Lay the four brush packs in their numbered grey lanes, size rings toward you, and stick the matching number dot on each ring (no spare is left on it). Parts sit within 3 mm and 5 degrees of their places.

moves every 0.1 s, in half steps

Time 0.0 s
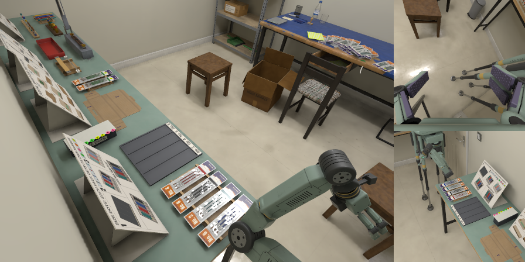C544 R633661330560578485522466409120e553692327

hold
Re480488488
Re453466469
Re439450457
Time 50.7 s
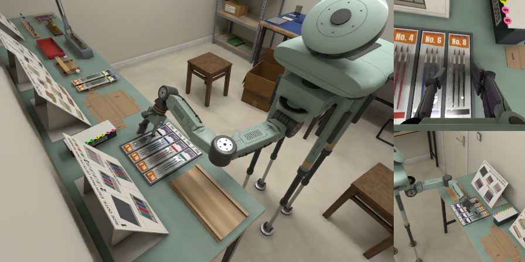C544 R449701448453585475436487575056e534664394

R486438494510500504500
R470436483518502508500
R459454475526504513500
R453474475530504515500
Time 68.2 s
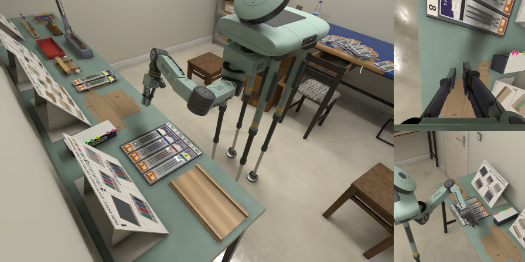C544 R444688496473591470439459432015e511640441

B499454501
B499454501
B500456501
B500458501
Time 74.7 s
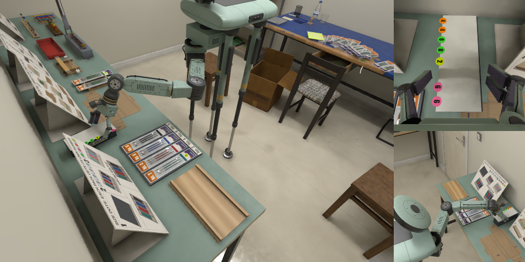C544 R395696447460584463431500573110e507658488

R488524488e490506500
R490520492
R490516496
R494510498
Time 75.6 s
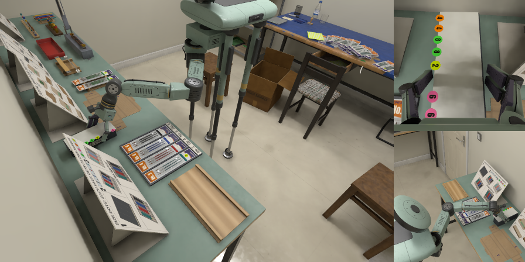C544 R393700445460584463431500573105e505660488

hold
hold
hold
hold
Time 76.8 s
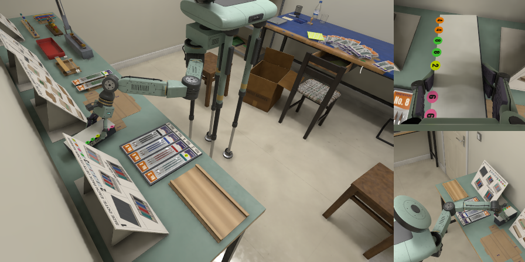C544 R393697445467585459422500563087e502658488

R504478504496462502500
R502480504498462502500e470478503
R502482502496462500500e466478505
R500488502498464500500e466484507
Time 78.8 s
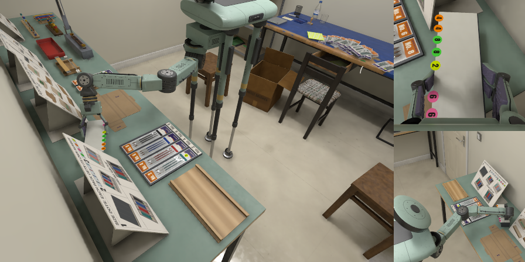C544 R392699444512584447403498476089e472655495

hold
hold
hold
hold
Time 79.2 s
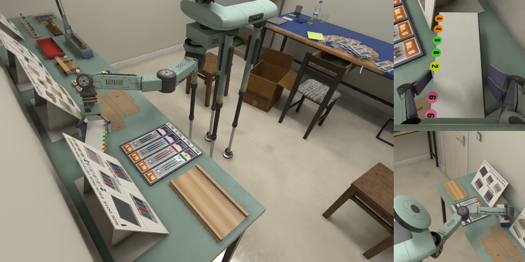C544 R392700444513584447403500475110e472655495

hold
hold
hold
R496482512e498482504
R496464524
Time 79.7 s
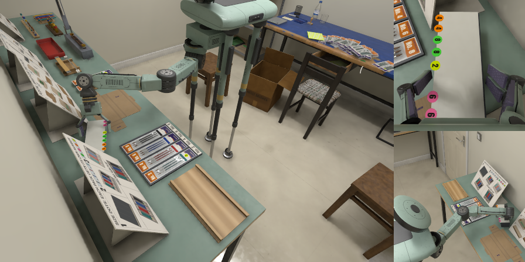C544 R391699445513584447403500475110e472654496

R499448534502502506500
R505446536506504514500
R517462526508506524500
R528484515509508530500
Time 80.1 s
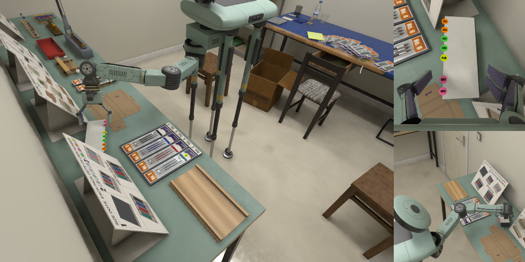C544 R392689452503586449403490478110e480650493

R534496509511508532500
R534496507511508534460
R534494501511508534460
R536494489511510532460e592536490
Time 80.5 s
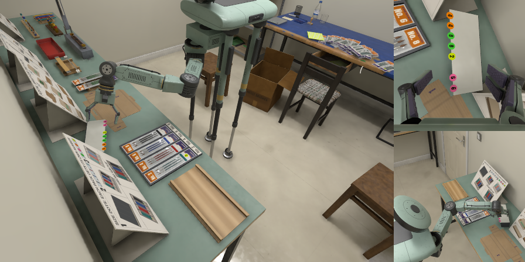C544 R400687453478587457407468483107e501656488

R541492471511510532460
R543490457511510534460
R543490451511508534465
R545490449511508534500
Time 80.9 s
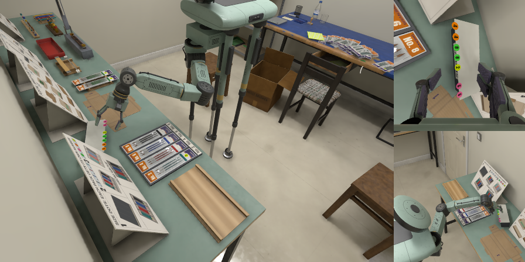C544 R409685445454582466416447485073e519667488

R545490449509508534500e558556513
R543490449509508532500e550552517
R543490451509508532500e538552517
R539492453509508532500e526550515
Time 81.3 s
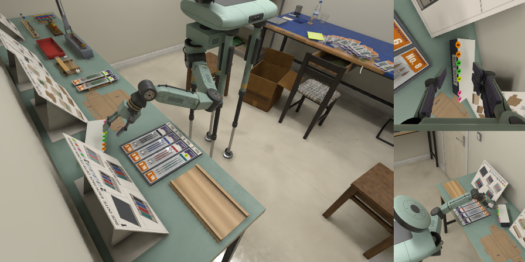C544 R418683434433570476431429486056e530679491

R517502460508506524500
R491512472504504514500
R480512484
R482510492500500502500
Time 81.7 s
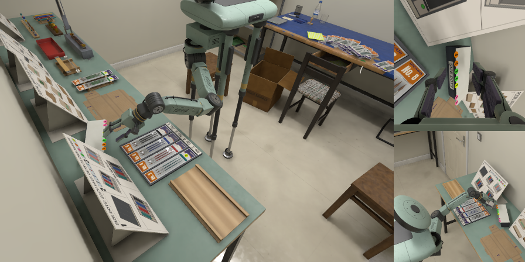C544 R419685428424562481440421485056e528685492

hold
hold
hold
hold
hold
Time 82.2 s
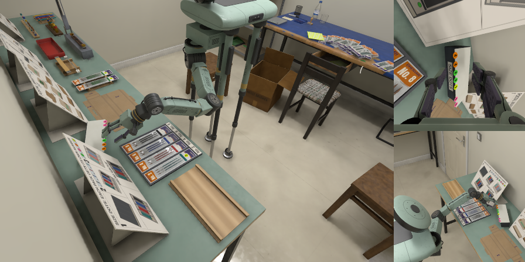C544 R418685427424562481440421485056e527685492

R488510496
R476520494
R472524493
R476520494
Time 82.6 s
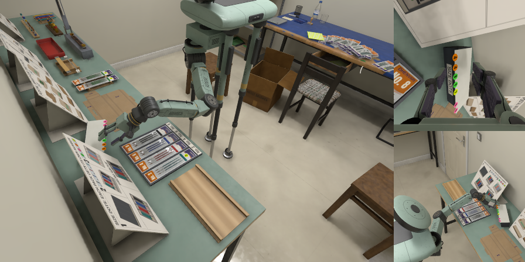C544 R413689426424562481440421485056e524686491

R480512494
R480504494
R484500496
R486496498
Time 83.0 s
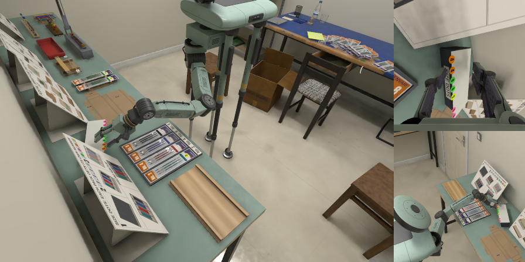C544 R409690425424562481440421485056e521686491

R490494498
R494490498
R496488498
R496486498
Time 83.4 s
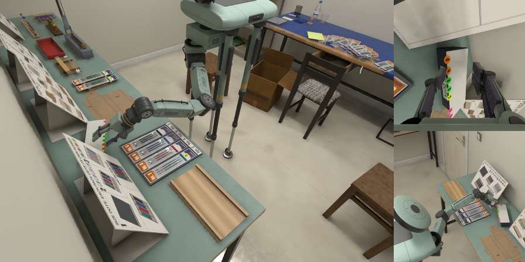C544 R408688424424562481440421485056e519684490

R496484500e498486498
R494486500e498486498
R494484498e496486498
R494482498
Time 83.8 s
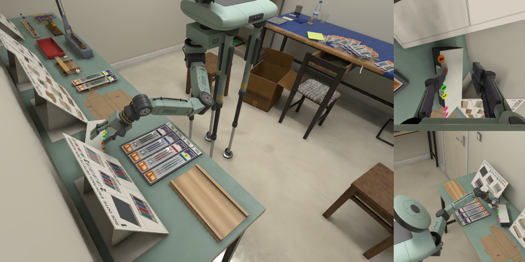C544 R406684424424562481440421485056e518681489

R498486500
R498490500
hold
R500498500
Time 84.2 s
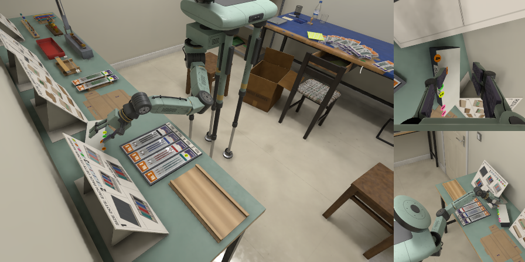C544 R406683424424562481440421485056e517680489

hold
hold
hold
hold
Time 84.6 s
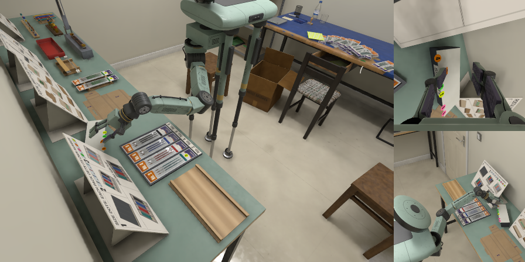C544 R406682424424562481440421485056e517680489

hold
hold
hold
hold
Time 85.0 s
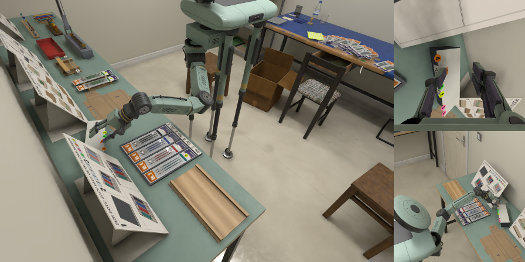C544 R406682424424562481440421485056e517680489

hold
hold
hold
hold
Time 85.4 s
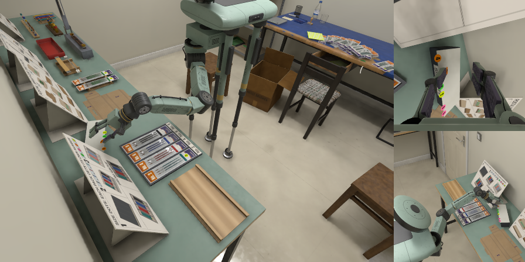C544 R406682424424562481440421485056e517680489

hold
hold
R514484502
R532470507500498500486
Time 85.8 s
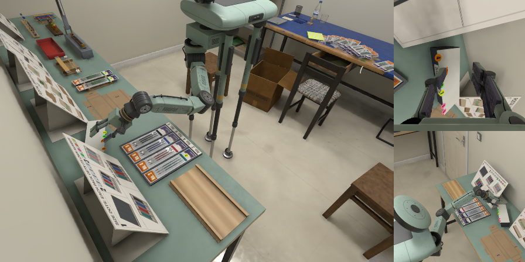C544 R408680424424562481440421485056e518680489

R558470511502494498500
R578484516504490494500e564492511
R596502516504486490500
R604514518506484490500
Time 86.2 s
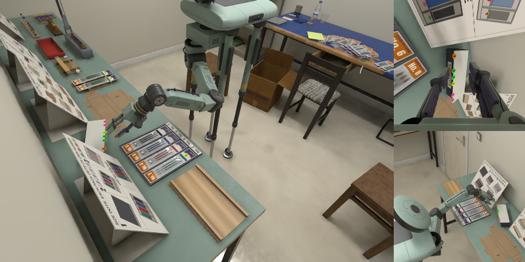C544 R426678428429566475438425478042e531679492

R606520518508482490500
R604520518506482488500e573504532
R608520518506482488500e573500536
R606518518508484488500e569502537
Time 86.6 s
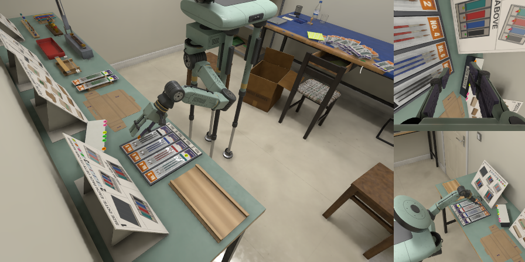C544 R449682431438572469437430466042e548681499

R604520518508484488500e561504537
R606520518508482488500e561504541
R608518518506482488500e559502543
R604520516506482488500e555502545
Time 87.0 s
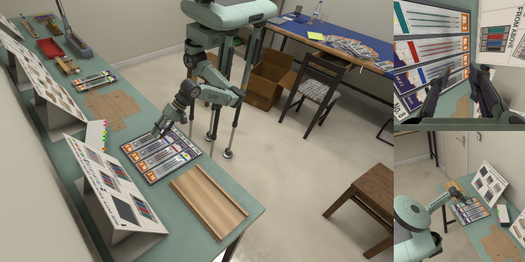C544 R472686435448578464437437455042e561682507

R594530516506484490500e547508543
R580538514506486492500e539514541
R552544509504492494500
R528546505502496496500
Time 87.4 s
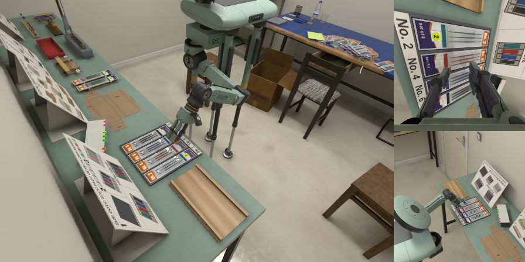C544 R487694437455581462438442447042e570686516

R510538502
R504524500
R500510500
hold
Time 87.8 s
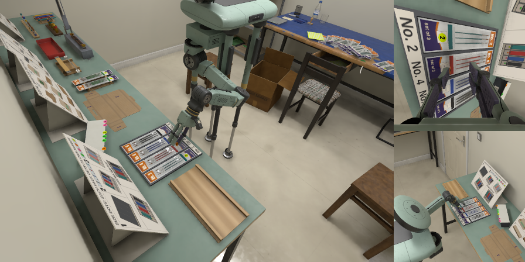C544 R487698437456582462438442447042e571689518

hold
hold
hold
hold
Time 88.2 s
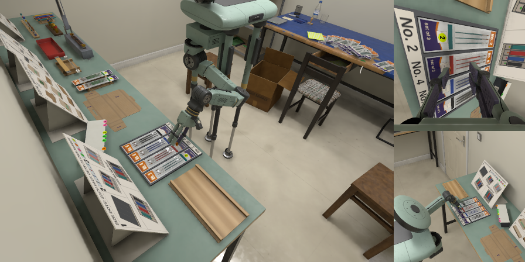C544 R487698437456582462438442447042e571689518

hold
hold
hold
hold
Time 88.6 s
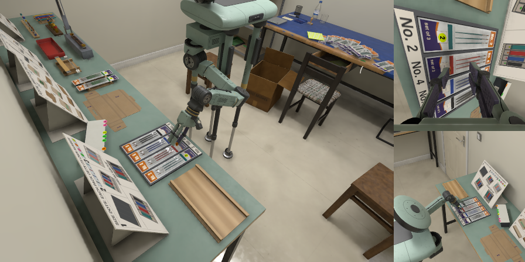C544 R487698437456582462438442447042e571689518

hold
R504508502502500500486
R508516504502502500473
R510518506500504500500
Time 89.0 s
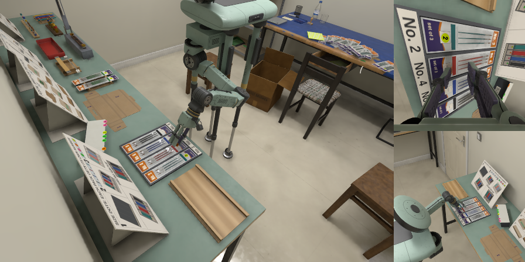C544 R488701438456582464437443447032e571690519

R510516506500502500474
R508514504
R504514504
R502510502
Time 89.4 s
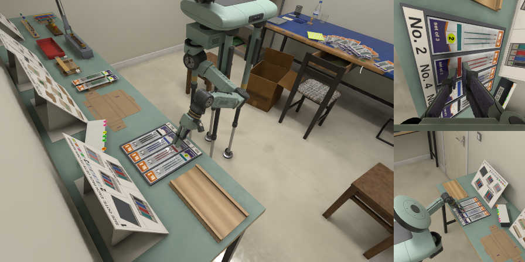C544 R490704439456582464437443447010e572693521

R502508500502502498500
R500506500510502488500
R498504500518500476500e485442460
R500502500523500470500
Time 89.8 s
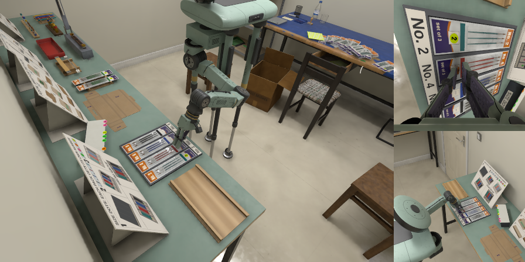C544 R490705439466590472431456443010e570688517

R500502500525500471500
R500504500525500473500
R500504500525500471500
R498504500523500470500e451444455
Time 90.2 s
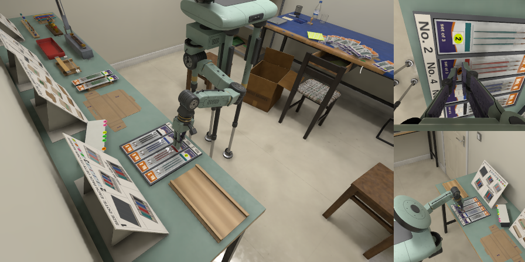C544 R490706439486599490424483438010e561675506

R498506500523500470500e451438461
R498504498523500472500e451436465
R498504498520500476500e453440471
R500506500510500486500e470460483
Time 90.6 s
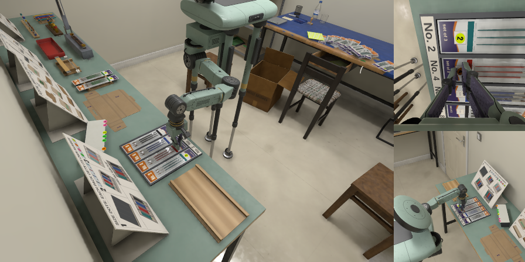C544 R490706439505600505423507437010e551662499

R500508500e494478498
hold
R502508500500500500500
hold
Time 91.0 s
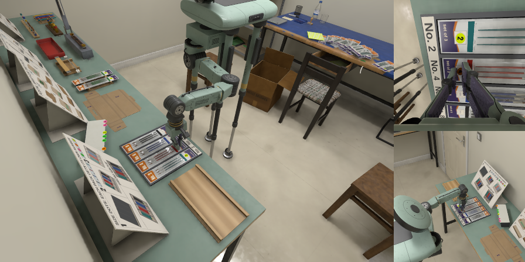C544 R490706439506600505423508437010e550658498

R502508500500500500504
Re504496502
R504506502
hold
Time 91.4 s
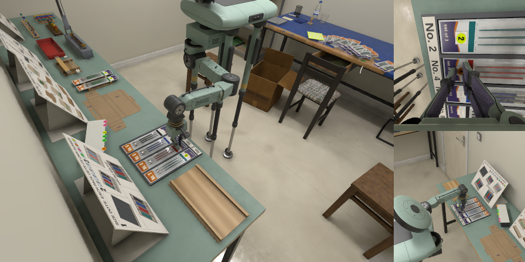C544 R490707439506600505423508437014e550658499

Re502492502
R500502500
R500498500e502486502
R500496500e500484502
